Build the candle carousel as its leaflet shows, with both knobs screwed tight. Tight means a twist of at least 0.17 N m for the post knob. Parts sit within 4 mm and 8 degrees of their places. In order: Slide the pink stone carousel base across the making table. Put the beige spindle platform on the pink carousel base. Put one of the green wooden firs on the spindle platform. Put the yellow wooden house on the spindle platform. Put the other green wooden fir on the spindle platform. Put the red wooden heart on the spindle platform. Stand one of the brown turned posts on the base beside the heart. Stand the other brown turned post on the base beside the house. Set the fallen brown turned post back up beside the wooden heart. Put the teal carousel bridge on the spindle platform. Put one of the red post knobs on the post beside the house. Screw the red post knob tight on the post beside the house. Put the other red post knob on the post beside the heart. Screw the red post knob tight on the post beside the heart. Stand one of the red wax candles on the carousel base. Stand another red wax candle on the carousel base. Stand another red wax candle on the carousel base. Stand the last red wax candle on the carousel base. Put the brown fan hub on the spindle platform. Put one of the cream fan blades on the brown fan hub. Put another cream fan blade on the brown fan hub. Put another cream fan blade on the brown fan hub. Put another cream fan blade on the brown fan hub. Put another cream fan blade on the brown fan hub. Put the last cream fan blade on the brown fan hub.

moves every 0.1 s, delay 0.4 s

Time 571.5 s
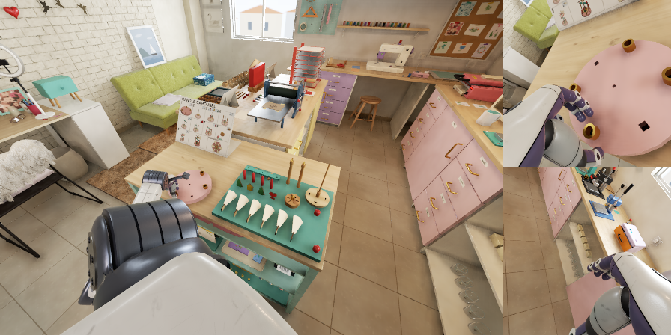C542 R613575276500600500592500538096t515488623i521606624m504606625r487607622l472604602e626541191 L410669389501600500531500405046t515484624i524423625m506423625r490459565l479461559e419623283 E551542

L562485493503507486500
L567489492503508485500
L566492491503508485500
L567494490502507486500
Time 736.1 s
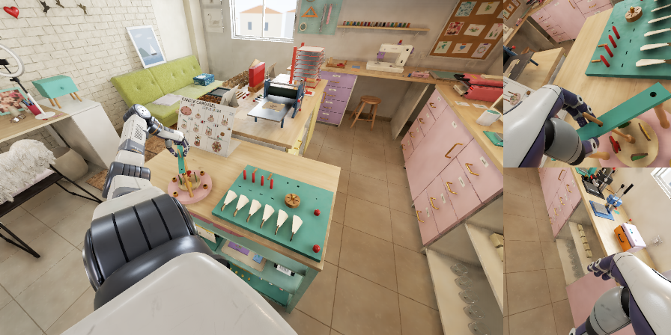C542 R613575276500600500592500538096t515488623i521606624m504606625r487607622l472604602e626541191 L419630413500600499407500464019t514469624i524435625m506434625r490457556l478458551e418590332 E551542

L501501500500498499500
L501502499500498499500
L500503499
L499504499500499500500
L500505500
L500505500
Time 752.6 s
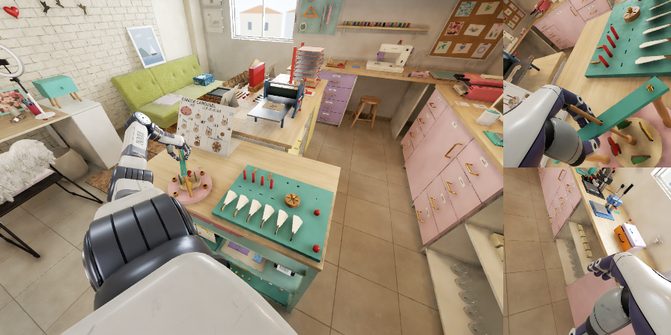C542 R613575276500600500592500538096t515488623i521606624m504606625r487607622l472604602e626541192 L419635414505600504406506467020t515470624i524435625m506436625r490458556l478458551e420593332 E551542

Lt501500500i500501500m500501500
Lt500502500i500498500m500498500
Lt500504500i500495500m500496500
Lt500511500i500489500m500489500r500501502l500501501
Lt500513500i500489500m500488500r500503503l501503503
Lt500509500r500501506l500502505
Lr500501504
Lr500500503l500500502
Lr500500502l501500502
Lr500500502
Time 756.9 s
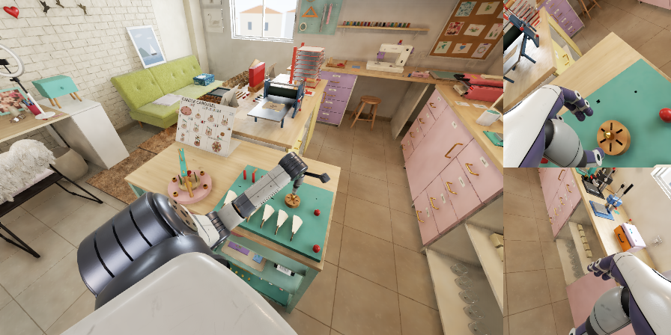C542 R613575276500600500592500538096t515488623i521606624m504606625r487607622l472604602e626541192 L551646377500600500459500409048t515485624i524422625m506422625r490460566l478461560e471629318 E551542

L517516491500496500500e508495506
L507508496
hold
hold
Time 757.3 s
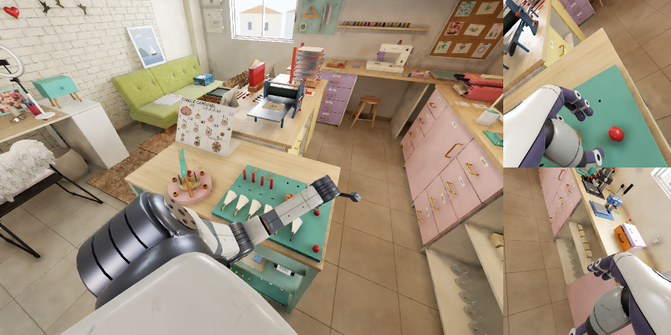C542 R613575276500600500592500538096t515488623i521606624m504606625r487607622l472604602e625541192 L570659367500600500474500403048t515485624i524422625m506422625r490460566l478461560e488631311 E551542

L500500500
L500502500
L499510502
L499518503499499499500
L498522502
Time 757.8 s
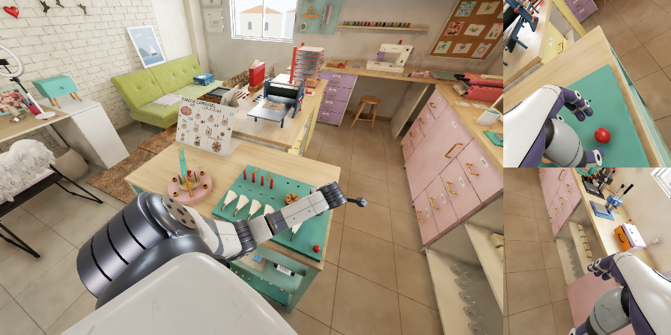C542 R613575276500600500592500538096t515488623i521606624m504606625r487607622l472604602e626541191 L574662365500600500476500403048t515485624i524422625m506422625r490460566l478461560e491629312 E551542

L499520501
L499513500
hold
hold
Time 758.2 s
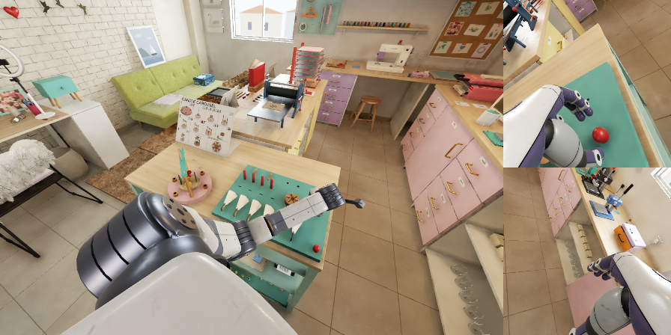C542 R613575276500600500592500538096t515488623i521606624m504606625r487607622l472604602e626541191 L573665366501600499477500403048t515485624i524422625m506422625r490460566l478461560e490630311 E551542

hold
Lt500488500i500511500m500511500
hold
Lt500489500i500511500m500511500
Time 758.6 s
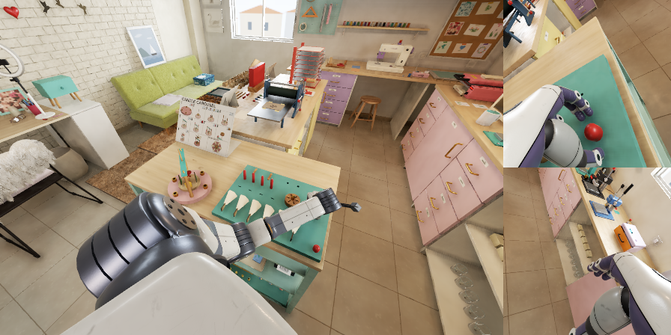C542 R613575276500600500592500538096t515488623i521606624m504606625r487607622l472604602e626541191 L573671366501600499477499403048t515485624i524422625m506422625r490460566l478461560e490631310 E551542

Lt500496500i500501500m500503500
Lt500497499i500502500m500502500r500500499l501500499
Lt500498500i500504500m500504500r499500500l501500500
Lt500497500i500504500
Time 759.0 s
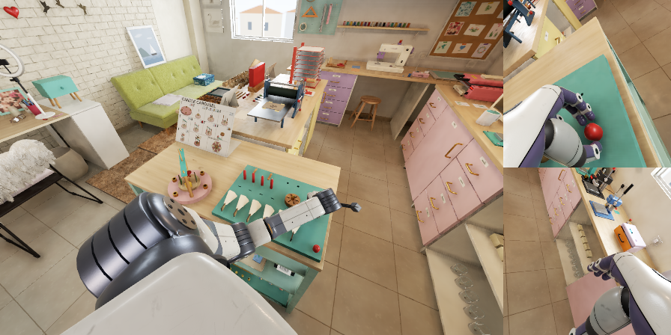C542 R613575276500600500592500538096t515488623i521606624m504606625r487607622l472604602e626541191 L573671366501600499477499403028t515475624i524432625m506431625r490460566l478461560e490631310 E551542

Lt500501500i500499500m500499500r500500501
Lt501495498i499501499m500501499r500500499l500500499
Lt501489497i499505499m500504498r500500497l500500497
Lt501486496i499508498m500506498r500500497
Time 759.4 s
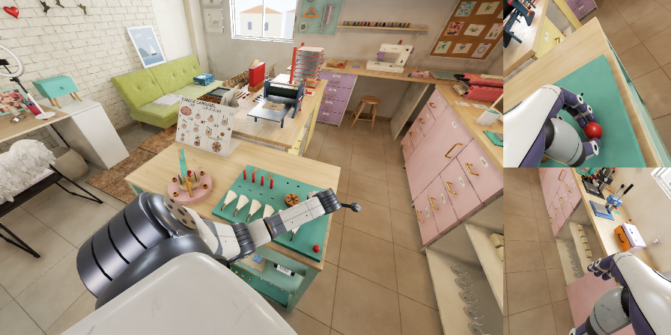C542 R613575276500600500592500538096t515488623i521606624m504606625r487607622l472604602e626541191 L573671366501600499477499403021t515472624i524435625m506436625r490460566l479461559e490631310 E551542

Lt501488497r500500497l501500497
Lt501488497i499509498m500506498r500500497
Ll501499498
L500499500t501487497r500500497l500499498
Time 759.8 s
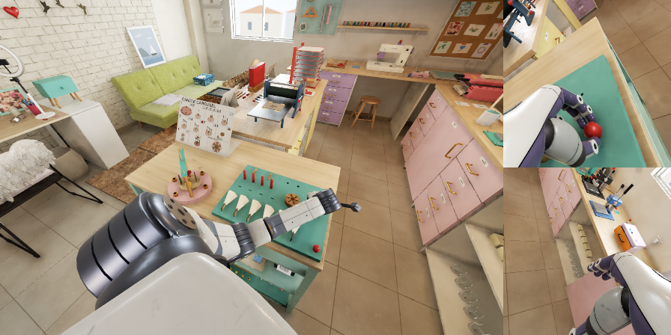C542 R613575276500600500592500538096t515488623i521606624m504606625r487607622l472604602e626541191 L573671366501600499477499403019t515469623i523435625m506437624r490460564l479461558e490631310 E551542

L500497499t501487496l500500498
L497492500r500499497l500500498
L491485500
L481480502
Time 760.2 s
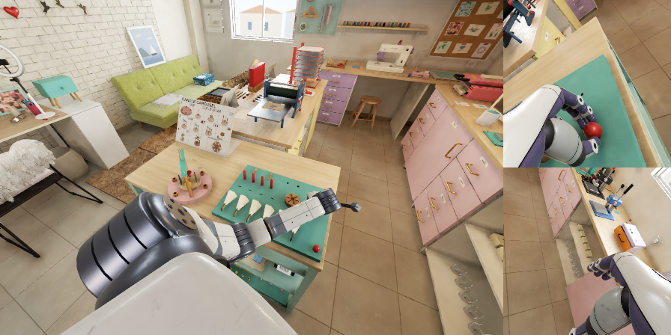C542 R613575276500600500592500538096t515488623i521606624m504606625r487607622l472604602e626541191 L573671366501600499477499403018t515469624i524436625m506437624r490460561l479460555e490631310 E551542

L471478504r500499499l500499499
L459477507
L448477509
L441476511r500499499l500499499e450498509
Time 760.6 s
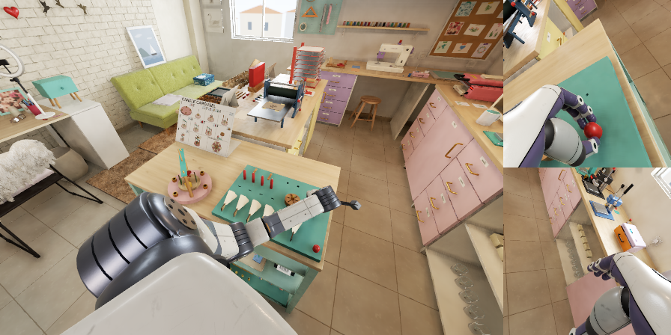C542 R613575276500600500592500538096t515488623i521606624m504606625r487607622l472604602e625541191 L571667366501600499477499403018t515469624i524436626m506437624r490460558l479460553e488631311 E551542

L439475512
L437475514
L437478513r499499499
L438480514500498501500
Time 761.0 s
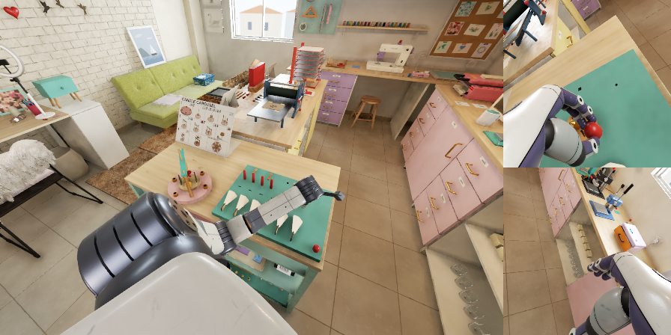C542 R613575276500600500592500538096t515488623i521606624m504606625r487607622l472604602e626541191 L553657368502600499477500403018t515469624i524436626m506437624r490459557l478459552e476632312 E551542

L437481514500496501500
L435481515500493500500
L436481515500490500500
L435481515500488500500
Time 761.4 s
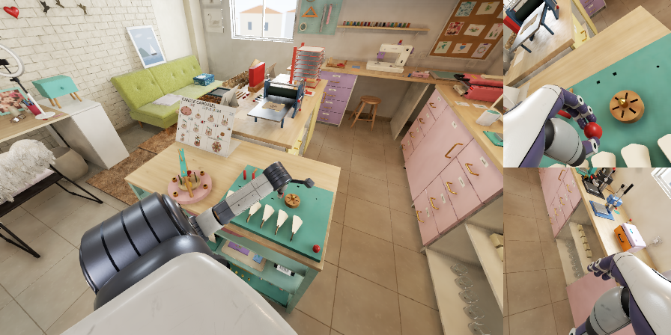C542 R613575276500600500592500538096t515488623i521606624m504606625r487607622l472604602e626541191 L528648373502600499477500403018t515469624i524436626m506437624r490458556l478458551e454629314 E551542

L434481515501487501500
L433482514501487501500
L434483513501486501500
L435483512500485500500
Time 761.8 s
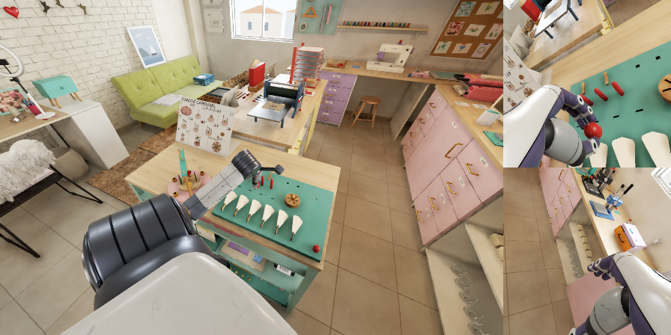C542 R613575276500600500592500538096t515488623i521606624m504606625r487607622l472604602e626541191 L502640379502600500488500401018t515469624i524436626m506437624r490457556l478458551e437625312 E551542

L437484511500485500500e483493490
L435484510501483501500e484493490
L435486507501482501500
L435488505501480501500
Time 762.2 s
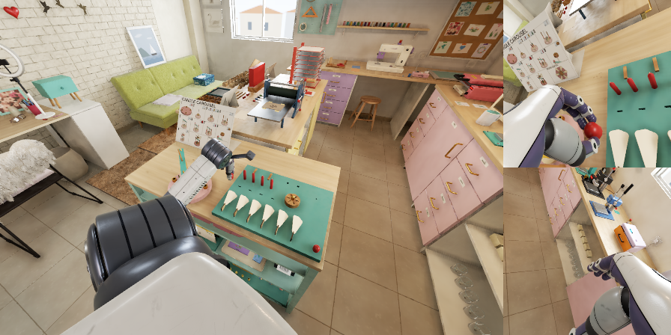C542 R613575276500600500592500538096t515488623i521606624m504606625r487607622l472604602e626541191 L475633385502600501506501400018t515469624i524436626m506437624r490457556l478458551e426621306 E551542

L437490504501477501500
L448492502501478502500
L462496500501481501500
L478499499500488501500
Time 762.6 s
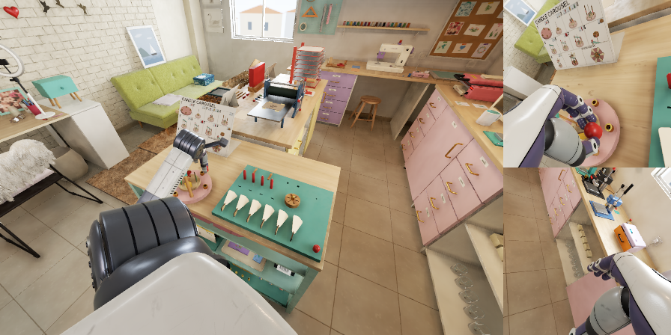C542 R613575276500600500592500538096t515488623i521606624m504606625r487607622l472604602e626541191 L449626388501600502530502405018t515469624i524436626m506437624r490457556l478458551e420619301 E551542

L491500500500494501500
hold
hold
hold
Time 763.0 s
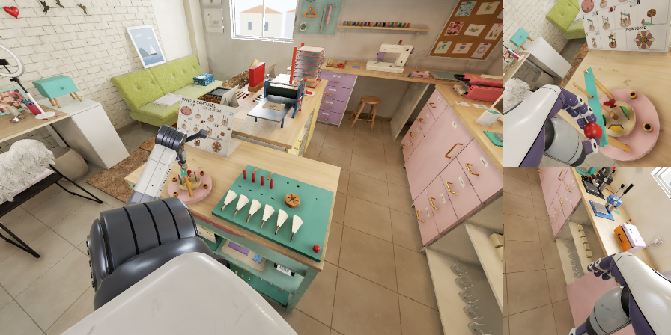C542 R613575276500600500592500538096t515488623i521606624m504606625r487607622l472604602e626541191 L430624388500600504555503416018t515469624i524436626m506437624r490457556l478458551e418619299 E551542

L500504499501500500500
L500507499502500499500
L500510499
L501509500502500499500
L501506500501500499500
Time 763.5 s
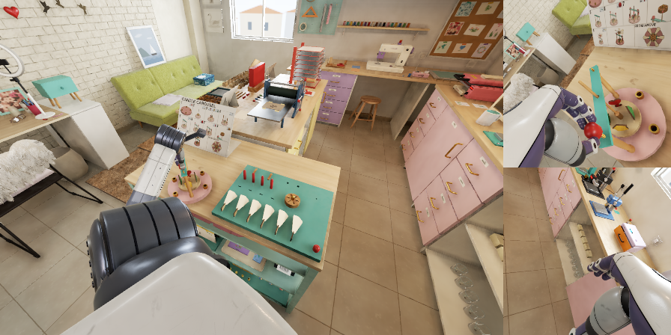C542 R613575276500600500592500538096t515488623i521606624m504606625r487607622l472604602e626541191 L429624388499600504557504418018t515469624i524436626m506437624r490457556l478458551e418619299 E551542

hold
L500500500
hold
hold
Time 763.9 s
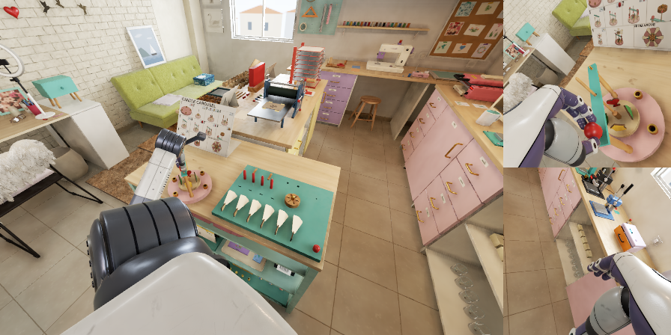C542 R613575276500600500592500538096t515488623i521606624m504606625r487607622l472604602e626541192 L429627388500600506557505418018t515469624i524436626m506437624r490457556l478458551e419621297 E551542

L499500500
Lt502487497i498509497e496497498
L498502500
L499503500
L499506500
L500506501
L500505501
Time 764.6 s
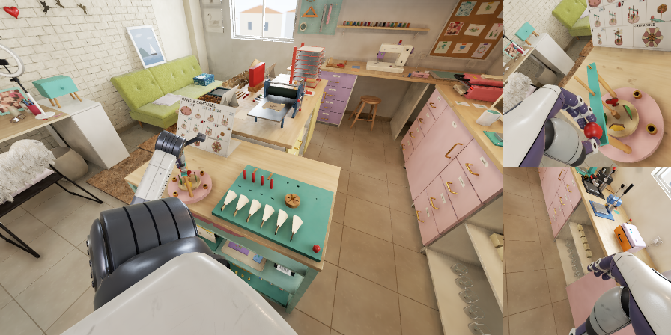C542 R613575276500600500592500538096t515488623i521606624m504606625r487607622l472604602e626541191 L429628388501600506557505418018t515469624i524436626m506437624r490457556l478458551e419621296 E551542

hold
hold
L500500500
hold
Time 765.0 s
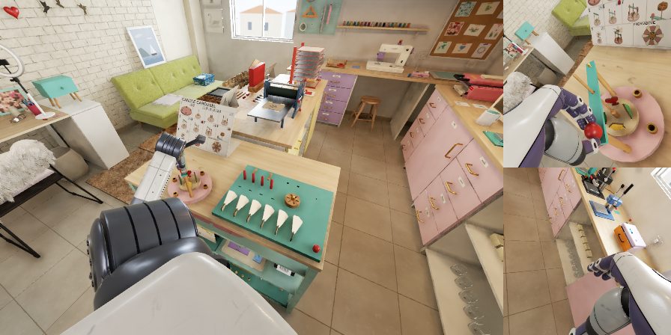C542 R613575276500600500592500538096t515488623i521606624m504606625r487607622l472604602e626541191 L428630388501600506557505418018t515470624i523436625m506438624r490457556l478458551e419621295 E551542

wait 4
L500500502497505501500t502483494i499510496m499506498
L500500503494513501500t503477491i498513495m499509497
L500501503495529501500t503475490i498514495m499510496
L500501501497543501500t503474489i498516494m500511495
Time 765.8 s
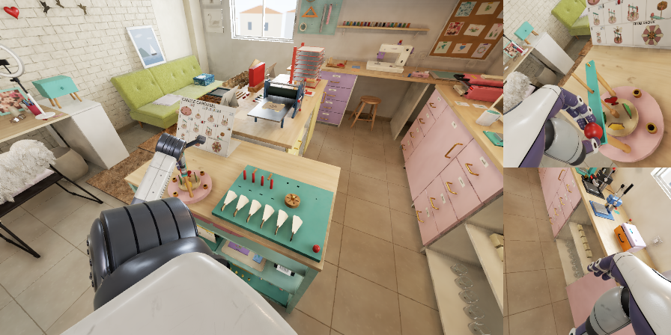C542 R613575276500600500592500538096t515488623i521606624m504606625r487607622l472604602e626541192 L428630388501600506557505418018t515470624i523436625m506438624r490457556l478458551e419621295 E551542

L499501499500551500500t502473489i498517494m500511495
L499501499500554499500
L499501499500554499500t502474489
L500500500500554500500t502475490i497516494m500510496
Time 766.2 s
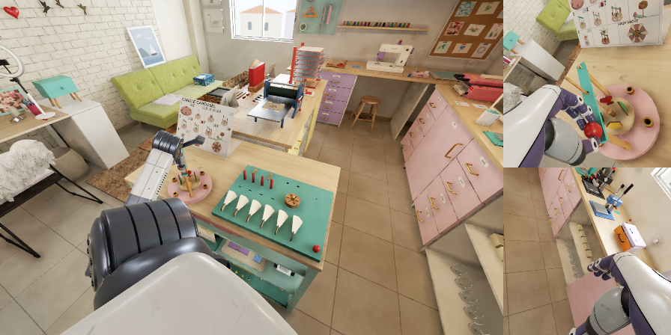C542 R613575276500600500592500538096t515488623i521606624m504606625r487607622l472604602e625541191 L429630389500600500541500409016t516468624i523436625m505438624r490457556l478458551e416618295 E551542

L500500501501554499500t502477491i497515495m500509497
L500500501500554499500t501478491m500508497
L499500500500554499500t501479492i498514495
L500500500500553500500m500507497
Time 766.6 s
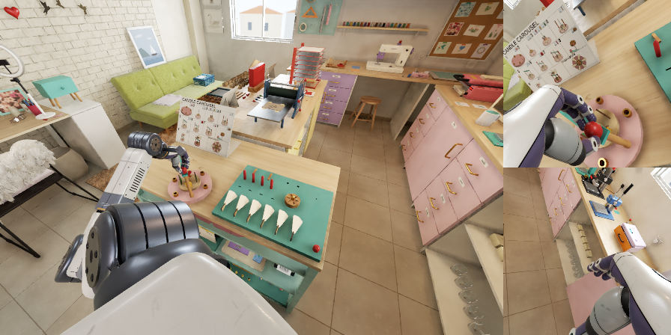C542 R613575276500600500592500538096t515488623i521606624m504606625r487607622l472604602e626541192 L429630389500600499470499405016t516468624i524436625m505439624r490457556l478458551e407611292 E551542

L500500501500553500500t501480493i498513496
L500500501500551500500
L500500500500541500500
L500500500500527500500e503479522
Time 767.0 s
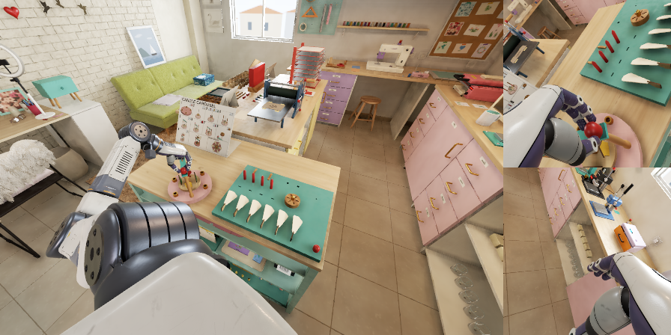C542 R613575276500600500592500538096t515488623i521606624m504606625r487607622l472604602e626541192 L428630389500600500413500451016t516468624i524436625m505439625r490457556l478458551e404601302 E551542

L500500500500519500500e500479515
L499500500500518501500
L499500500500518500500e502481514
L500500500500516500500e501481512
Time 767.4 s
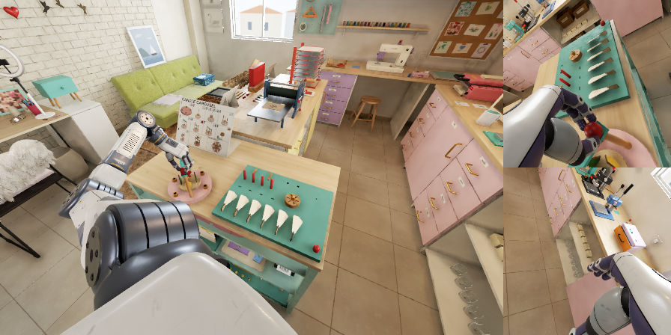C542 R613575276500600500592500538096t515488623i521606624m504606625r487607622l472604602e626541191 L428630389500600500401500517016t515468624i524436625m505439625r490457556l478458551e406591317 E551542

L500500500500511500500
hold
hold
L500500500
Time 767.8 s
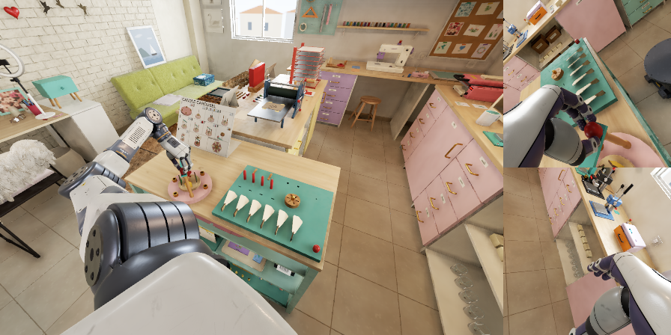C542 R613575276500600500592500538096t515488623i521606624m504606625r487607622l472604602e626541192 L428630389500600500409500542016t515468624i524436625m505439625r490457556l478458551e406583324 E551542

hold
L500500500500499500500t500489497i499507498m500504499
L500500500500497500500t500501500i500501500m500501500
L500500500500485500500t500502500i500498500m500498500
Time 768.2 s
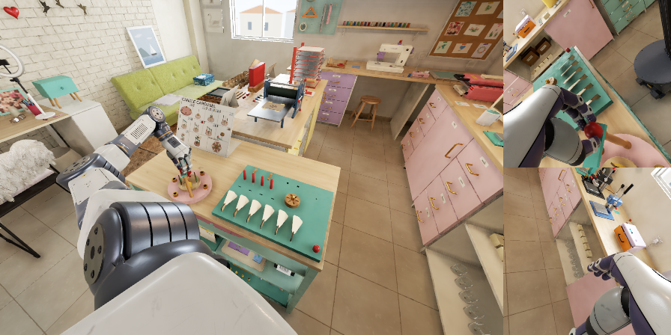C542 R613575276500600500592500538096t515488623i521606624m504606625r487607622l472604602e626541191 L428630389500600500414500551016t515468624i524436625m505439625r490457556l478458551e406580325 E551542

L500500500500466501500t500503500i500496500m500496500
L500501499500452500500t500503500i500496500m500496500e484525460
L500500499500446500500i500497500m500497500
L500499499500446500500t500502500i500499500m500497500r500502503l500500502
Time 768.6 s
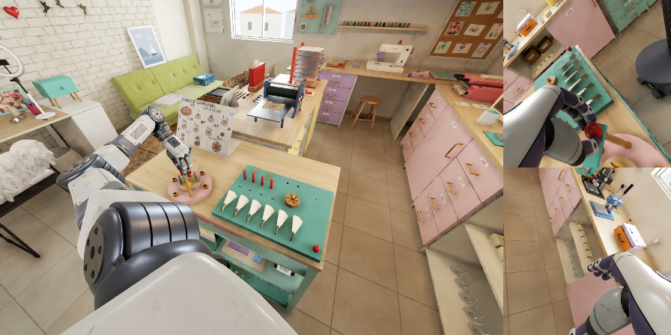C542 R613575276500600500592500538096t515488623i521606624m504606625r487607622l472604602e626541191 L428630389500600500412500547019t515471624i525436625m505438625r490457556l478458551e406580325 E551542

L500499500501446500500i499500500m501498500r500502506l501502505
L500500500501446500500t500501500m501498500r500501504l500501503
L501500500501446500500r500500506l501502505
L501500500500446500500
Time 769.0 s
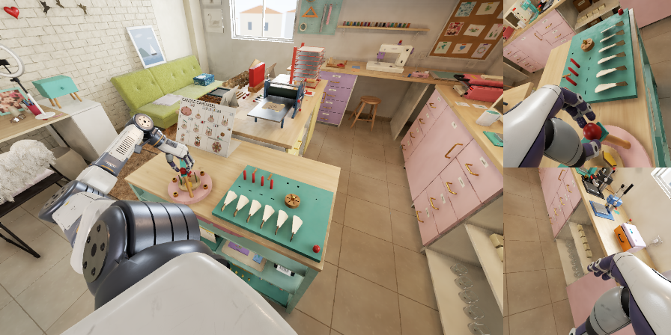C542 R613576276500600500592500538096t515488623i521606624m504606625r487607622l472604602e626541192 L429630389499600499401499484026t515474624i524431625m505434625r490458556l478458551e401589312 E551542

L501500500500446499500r500500504
L500500500501446499500l500500502
L501500501501446500500
L501501501500446500500
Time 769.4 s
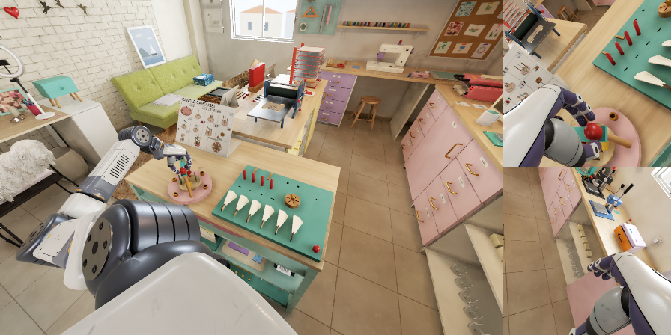C542 R613576276500600500592500538096t515488623i521606624m504606625r487607622l472604602e626541191 L428630389499600499439499421028t515475624i524431625m506431625r490460563l478460557e398597295 E551542

L501501501500445500500
L500501501499445501500l501500500
L500500501499445501500e520507540
L500499500499456501500
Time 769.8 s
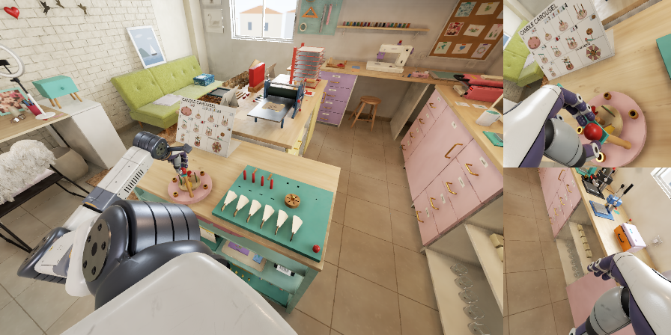C542 R613576276500600500592500538096t515488623i521606624m504606625r487607622l472604602e626541192 L429630389501600500509500400028t515475624i524431625m506431625r490459565l478461559e400602290 E551542

L500499500499476501500
hold
hold
L499500499
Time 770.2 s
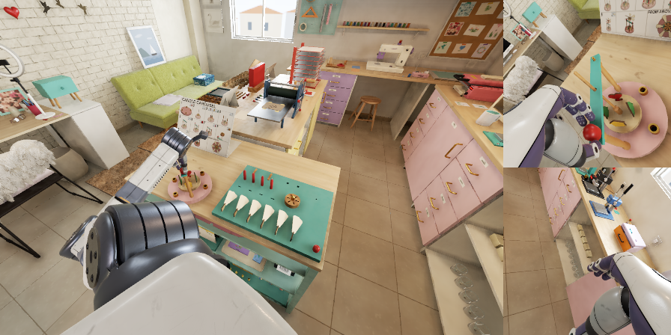C542 R613575276500600500592500538096t515488623i521606624m504606625r487607622l472604602e626541192 L429630389501600501574500433028t515475624i524431625m506431625r490459566l479461559e408608300 E551542

hold
hold
L500501500
L500501500
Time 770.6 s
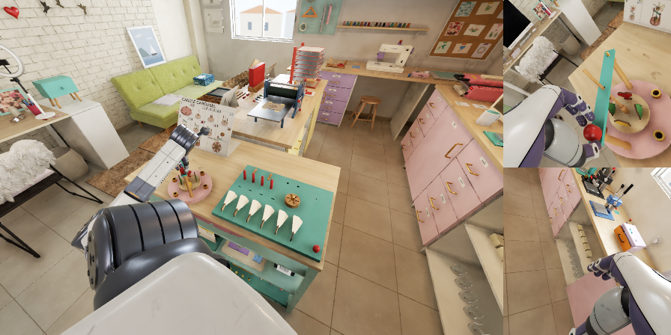C542 R613575276500600500592500538096t515488623i521606624m504606625r487607622l472604602e626541192 L429630389500600500582500442028t515475624i524431625m506431625r490459566l479461559e410608306 E551542

L500501500
hold
hold
L500499500500501500500t500496500i500505500m500504500
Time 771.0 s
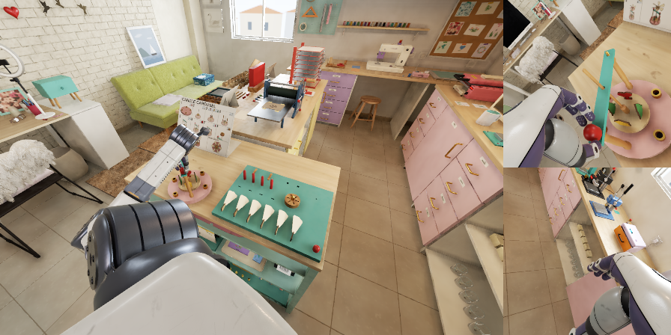C542 R613575276500600500592500538096t515488623i521606624m504606625r487607622l472604602e626541191 L429630389500600500582500442028t515475624i524431625m506431625r490459566l479461559e410608305 E551542

L500499500500503500500
L500500499500506500500t500496500i500505500m500504500
L500500499500512500500t500497500i500504500m500504500
L500500500500527499500t500494499i500503499m500502499
L500501500500543499500t502479493i499509497m500508496r500500498l500500498e481492469
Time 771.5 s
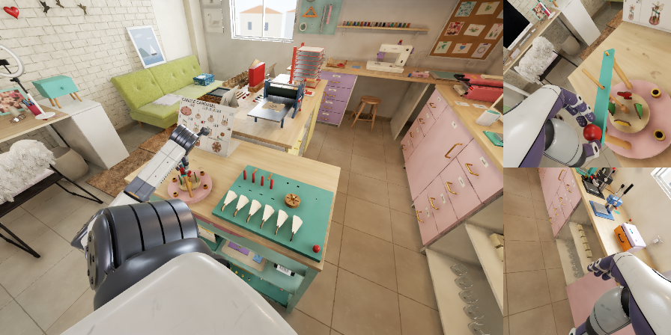C542 R613575276500600500592500538096t515488623i521606624m504606625r487607622l472604602e626541191 L429630389500600500581500442024t515473624i524434625m506433625r490459566l479461559e410608305 E551542

L500501500500552500500t503467485i498515494m499514493r500500497
L499500499501554500500t503466484i497516493m499515493l501500497
L499500500501553499500t503467485i497518493m499517493r500500497
L499500500501553499500r500500497l501499498
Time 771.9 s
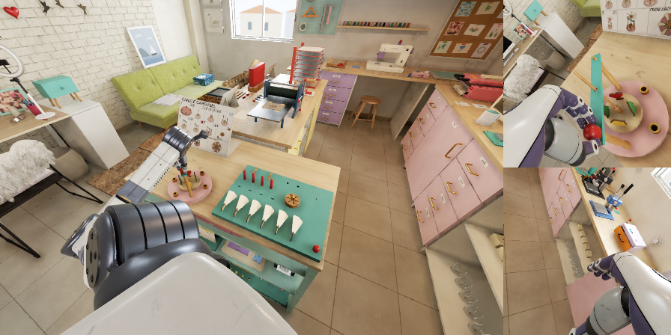C542 R613575276500600500592500538096t515488623i521606624m504606625r487607622l472604602e625541191 L429630389501600499563499422019t516471624i524437625m506436625r490459565l479461559e408608301 E551542

L500500501501553499500t503469486l500500498
L499500501500552499500t502471488i497515495m500515494r500499497l500500498e494486510
L499500501500553499500t502474489i497513495m500513494l500500498e505498523
L500500501500553499500t501476491i497511496m500512495r500499497l500499498
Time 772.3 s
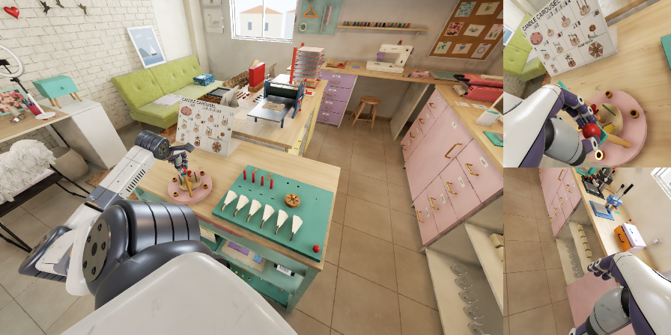C542 R613575276500600500592500538096t515488623i521606624m504606625r487607622l472604602e626541192 L429630389500600499494499400015t516468623i524438625m506437624r490460562l479461556e400602290 E551542

L501500501500554499500t501479493i497510497m500511496l500499498
L501500501500554500500t500481493m500510496r500499498
L500501500500553500500i498509497m500509496l500499499
L500501500500553500500t500482494m500509497r500499499l500499499e510471545
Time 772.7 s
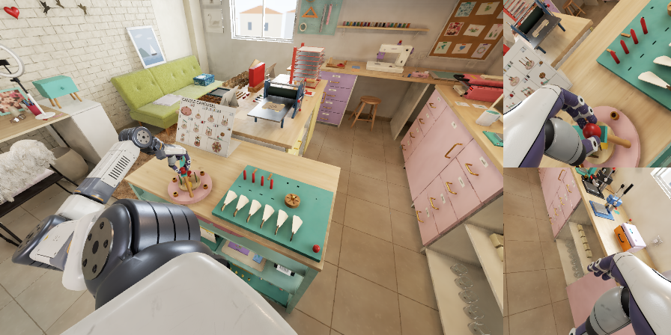C542 R613575276500600500592500538096t515488623i521606624m504606625r487607622l472604602e626541192 L428630389500600500429500429016t516468624i524439625m506437625r490459559l479460553e398597294 E551542

L500501500500554500500t500481494
L500501500500550500500t500478492i498511496m500511495
L500500500499532500500
L499500500499513501500
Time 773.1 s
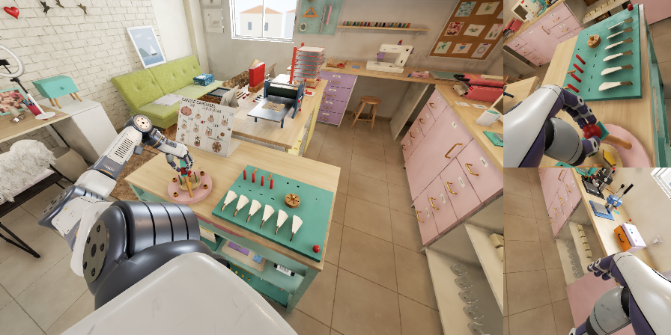C542 R613575276500600500592500538096t515488623i521606624m504606625r487607622l472604602e626541192 L428630389500600500400500495016t516469624i524438625m506437625r490458557l478459551e401591310 E551542

Lt501477491i498511496
Lt501476491
L500500500500500500500m500512495
Li498512496
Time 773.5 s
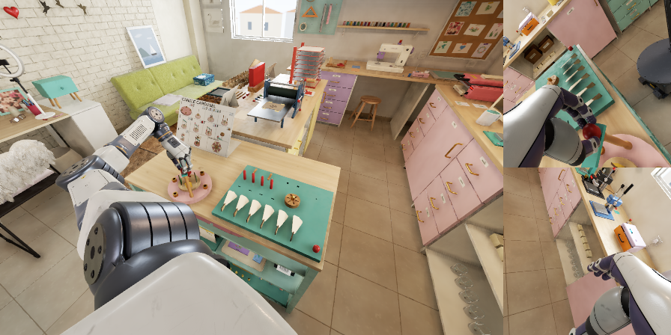C542 R613576276500600500592500538096t515488623i521606624m504606625r487607622l472604602e625541191 L428630389501600500413501549016t515469624i523438625m506437625r490457556l478458551e406581324 E551542

L501500501500499500500t500487496i499506498m500506498e498496498
L500500501500497500500t500499500i500499500m499500500e498498498
L500501500500486500500t500502500i500498500m500498500e494507489
L500501500500467500500t500504500i500496500m500496500
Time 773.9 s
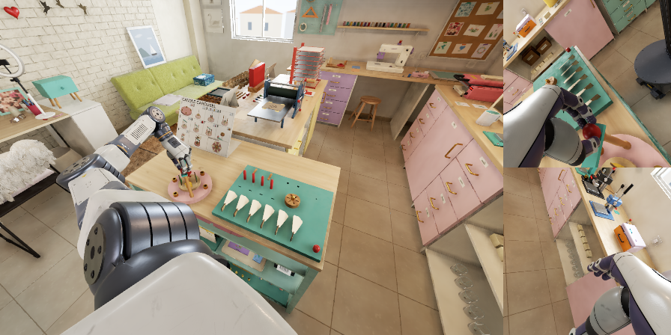C542 R613575276500600500592500538096t515488623i521606624m504606625r487607622l472604602e626541192 L428630389500600500413500550016t515469624i523438625m506437625r490457556l478458551e406580325 E551542

L499501499500452500500
L499500499500446500500e484527453
L499499499500446500500t500502500i500498500r500501504l500501501
L500499499500446500500i500498500l501502506
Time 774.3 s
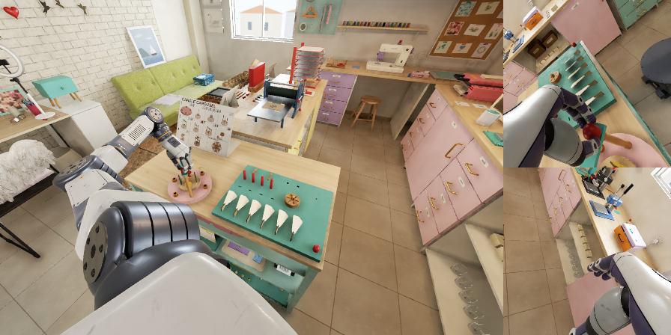C542 R613575276500600500592500538096t515488623i521606624m504606625r487607622l472604602e625541191 L429630389500600500408500538021t515471624i524436625m506435625r490457556l478458551e405580324 E551542

L501500500501446500500m501499500r500503504l500501504
L501500500501446500500r500501505l500501502e502525463
L501500500501446500500l500500502
L501500500500445500500r500499503e508521480
